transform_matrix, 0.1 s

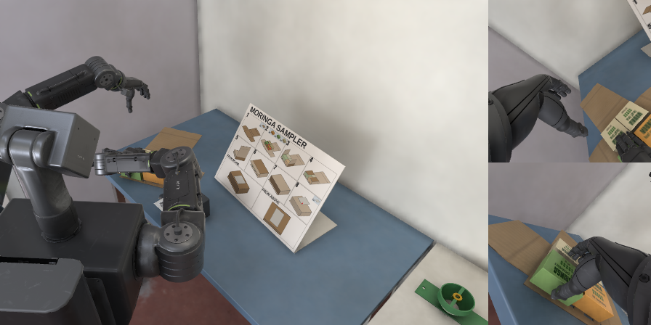R 642 58 839, 36 -10 -93, 89 -27 37, 70, tips 13 -2 105, 17 80 106, 4 80 105, -10 80 103, -23 82 89. L 689 24 1069, 19 -3 -98, -86 49 -18, 70, tips 13 2 105, 17 -80 106, 4 -81 106, -10 -81 102, -23 -82 89. Base. Camera -419 -328 1709, 79 0 -62, 2 -100 4
right matrix: 0.289 0.888 0.359 0.642 0.957 -0.269 -0.104 0.058 0.004 0.374 -0.928 0.839; gripper: 0.070; thumb: 0.013 -0.002 0.105; index: 0.017 0.080 0.106; middle: 0.004 0.080 0.105; ring: -0.010 0.080 0.103; little: -0.023 0.082 0.089
left matrix: -0.481 -0.856 0.189 0.689 -0.874 0.485 -0.028 0.024 -0.068 -0.179 -0.982 1.069; gripper: 0.070; thumb: 0.013 0.002 0.105; index: 0.017 -0.080 0.106; middle: 0.004 -0.081 0.106; ring: -0.010 -0.081 0.102; little: -0.023 -0.082 0.089
base: 0.000 0.000 0.000

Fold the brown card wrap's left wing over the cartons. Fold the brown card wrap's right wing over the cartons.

right matrix: 0.289 0.886 0.361 0.652 0.957 -0.270 -0.105 0.055 0.005 0.376 -0.927 0.842; gripper: 0.069; little: -0.023 0.081 0.089
left matrix: -0.481 -0.856 0.189 0.690 -0.874 0.486 -0.027 0.024 -0.069 -0.178 -0.982 1.069; middle: 0.004 -0.080 0.106
